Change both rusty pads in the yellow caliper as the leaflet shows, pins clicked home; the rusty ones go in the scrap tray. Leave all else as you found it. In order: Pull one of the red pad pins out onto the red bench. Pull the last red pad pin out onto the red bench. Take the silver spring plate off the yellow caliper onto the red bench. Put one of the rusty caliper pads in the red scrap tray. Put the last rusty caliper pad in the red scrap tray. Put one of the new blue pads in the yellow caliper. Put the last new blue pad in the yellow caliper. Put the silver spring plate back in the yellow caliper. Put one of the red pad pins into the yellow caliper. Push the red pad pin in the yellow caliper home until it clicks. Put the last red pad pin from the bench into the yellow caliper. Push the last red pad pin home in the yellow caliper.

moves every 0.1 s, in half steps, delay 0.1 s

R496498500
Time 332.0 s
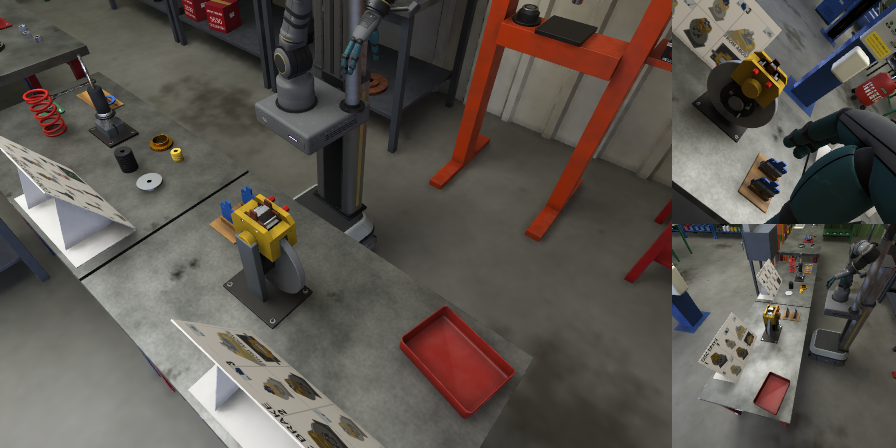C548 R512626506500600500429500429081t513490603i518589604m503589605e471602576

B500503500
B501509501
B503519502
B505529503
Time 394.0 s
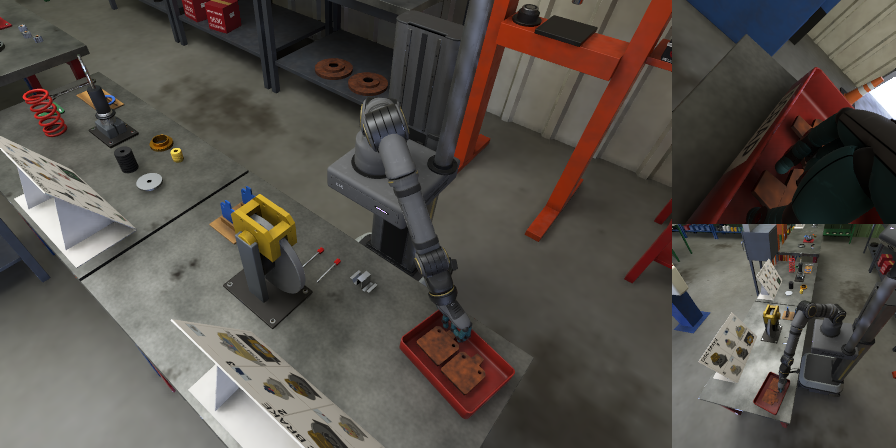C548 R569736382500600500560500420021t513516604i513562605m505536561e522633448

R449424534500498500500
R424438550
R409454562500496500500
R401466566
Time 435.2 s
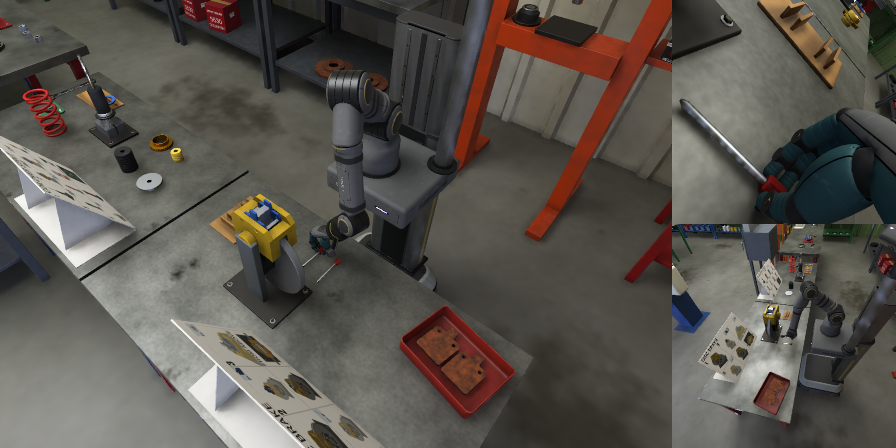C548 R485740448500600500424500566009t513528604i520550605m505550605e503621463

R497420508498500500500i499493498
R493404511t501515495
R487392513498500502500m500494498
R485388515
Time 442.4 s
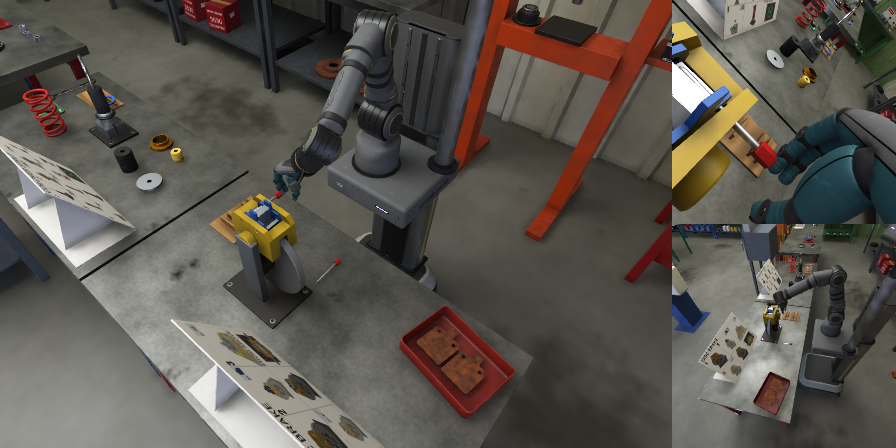C548 R467674438501600501425500566024t513521605i518557605m505557605e517602491

R476502472
R478502476
R483500483i503501501
R489500489
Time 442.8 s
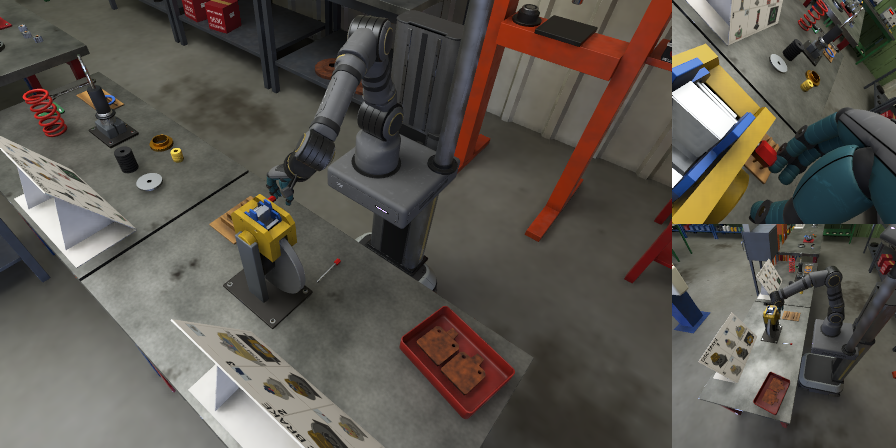C548 R464674435501600500425500566024t513521605i519557605m505557605e513603488

Ri503501501
Ri504501500
hold
R494500495
R507500509
R527502530
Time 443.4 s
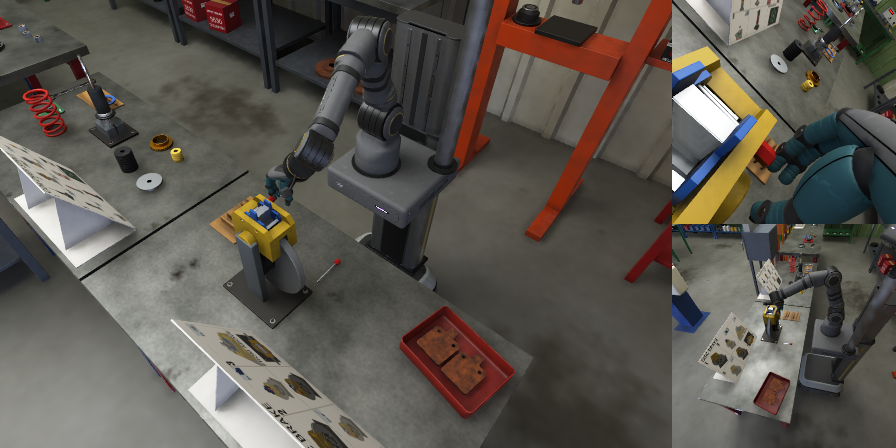C548 R464674434501600500425500566024t512521605i520557605m505557605e513603487

R553510554
R572522568i499500500
R577548560i498500500
R573572538
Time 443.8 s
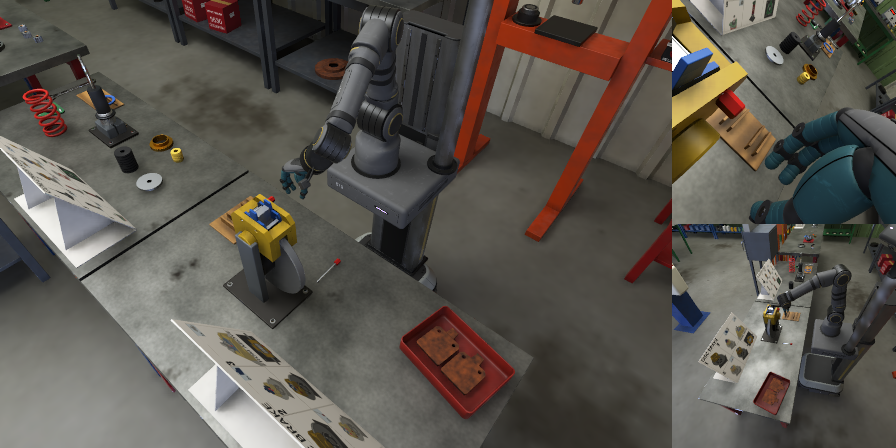C548 R474677444500600500424500565024t512521605i522558605m505557605e520600495

R561594509
R549604488502498498500
R540610475
R538612471500496498500
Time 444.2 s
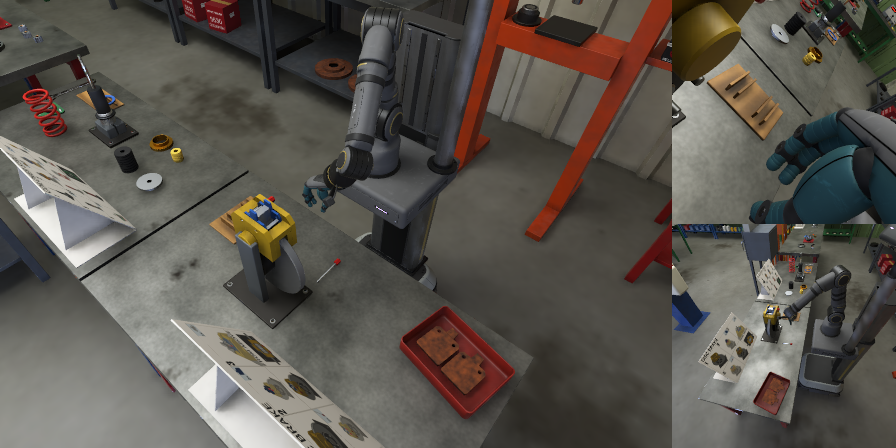C548 R485694445500600500424500565024t513521605i521558605m505557605e521601494

R537612467
R536610469498496500500
R534606473
R531600483
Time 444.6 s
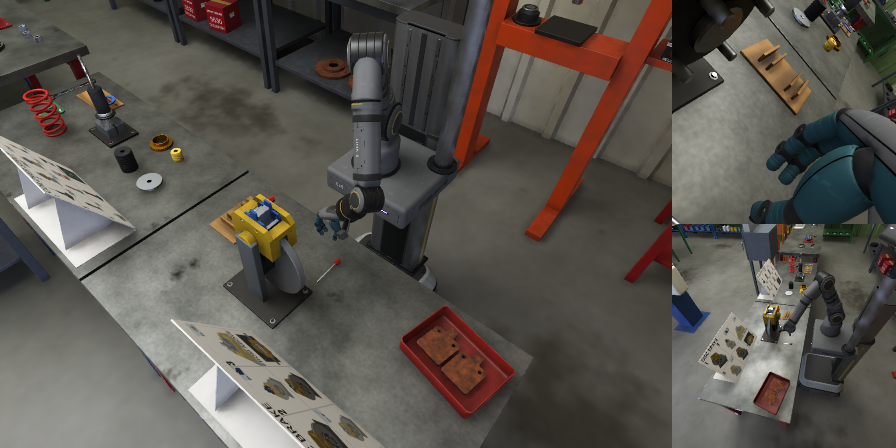C548 R491712440500600501423500563024t513521605i521558605m505557605e513607477

R526586494498498500500e483548437
R516568505
R509542507
hold
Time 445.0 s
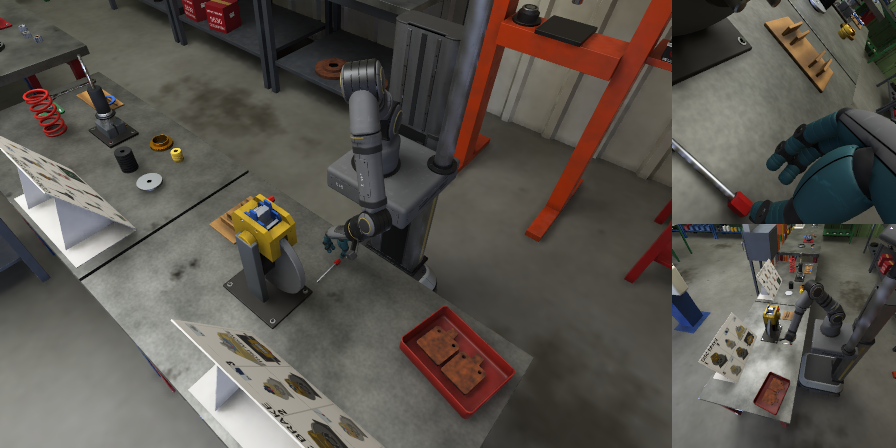C548 R497730438500600500422500562024t513521605i521558605m505557605e510616465

hold
hold
R500518500
R500538498502502500500
R500548498
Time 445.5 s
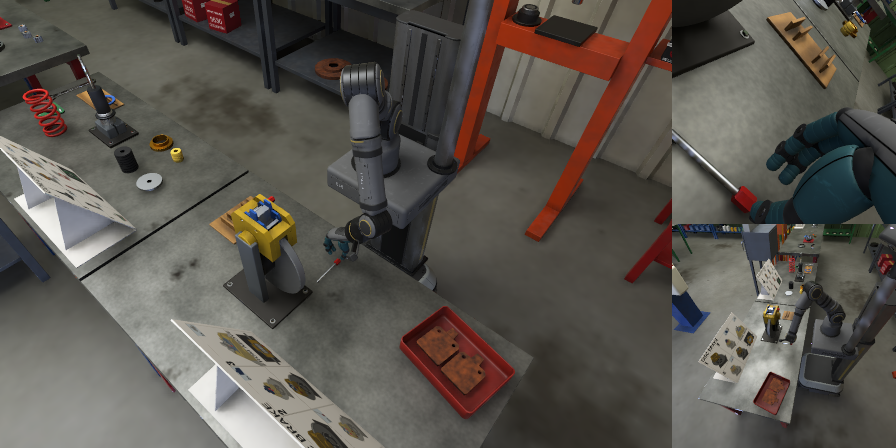C548 R497732439500600500422500563024t513521605i521558605m505557605e509618463

R498542498
R498526500
hold
hold
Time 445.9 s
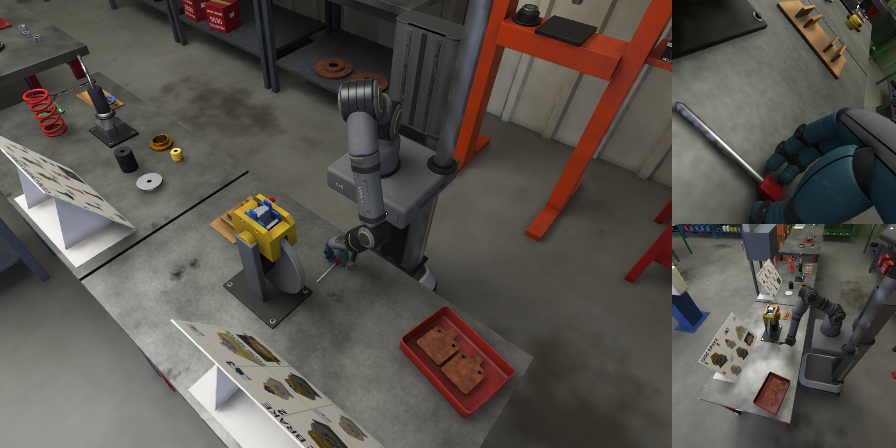C548 R497740438500600501422499563024t512521605i521558605m505557605e509623458

hold
Rt500505500i499494500m500495500
hold
R498502502t500506500i500494500m500495500
Rt500507500i500494500m500495500
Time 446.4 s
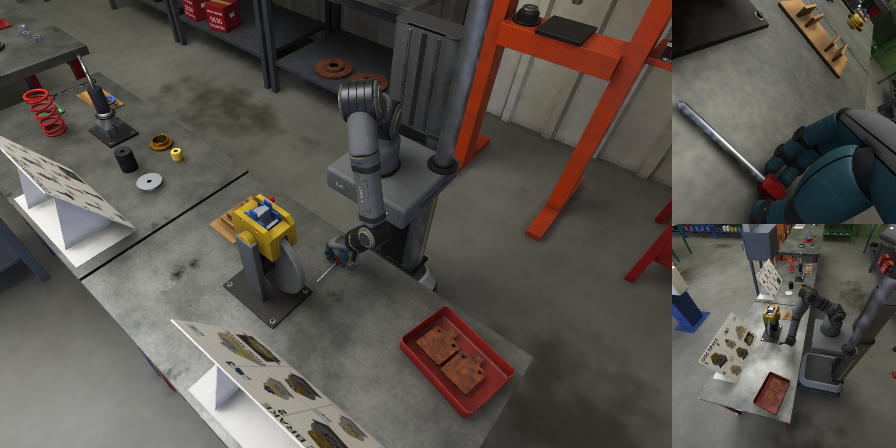C548 R497740438500600500422500563021t512522605i520555606m505555605e509623458

Rt500507500i500494500m500495500
Rt500508499i500494500m500495500
Rt500505499i500498500m500499500
Rt501513496i499495498m500497498
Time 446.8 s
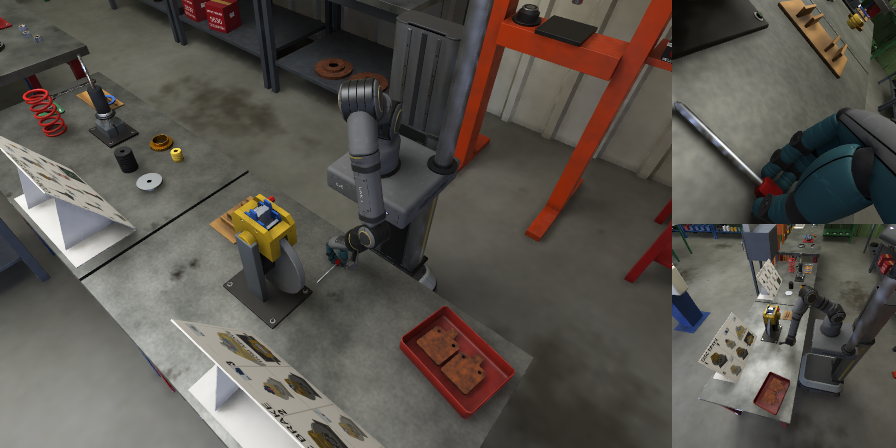C548 R497740438500600500422500563013t512524606i520549606m505549606e509623458

Rt502520493i498492496m500494496
Rt503524491i498489495m499491495
hold
Rt503522492
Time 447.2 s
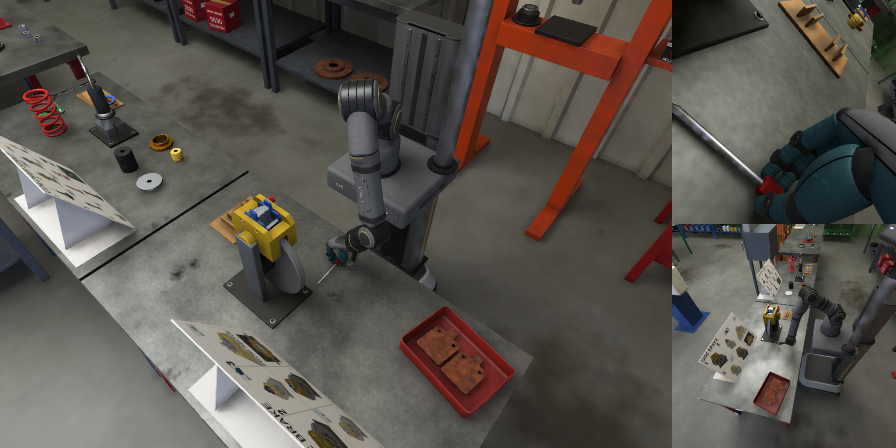C548 R497740438500600500422500563010t512526605i521548605m505549605e509623458

Ri497491497
hold
hold
R500478504
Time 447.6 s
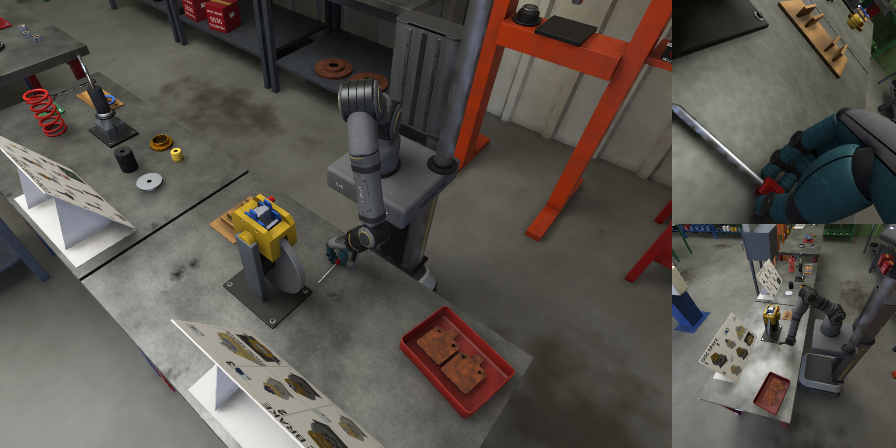C548 R497740438500600500422500563009t512526605i520548605m505548604e509623458

R500452506t503520493m500493498
R495420508
R489404511t503519493i499492496
R481392516498500500500i499492497
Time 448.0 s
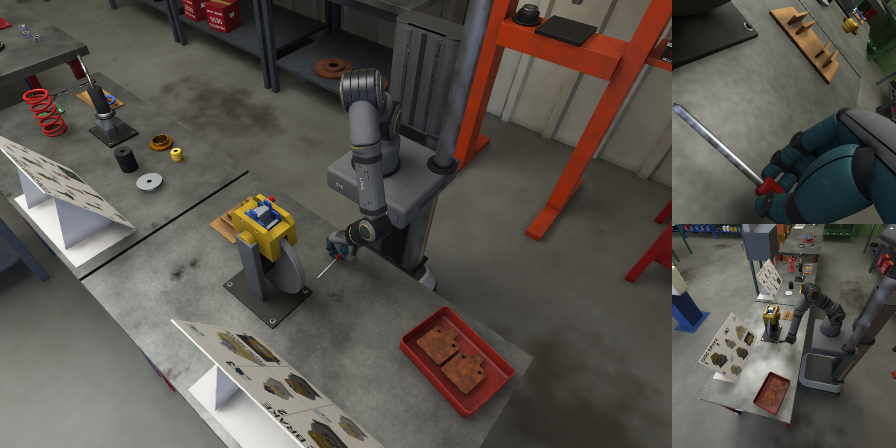C548 R497735439500600500422500563009t512527605i520548606m505548605e510618463

R477388518
R476386520498500502500t502518494
R476388520
R476388520498502502500
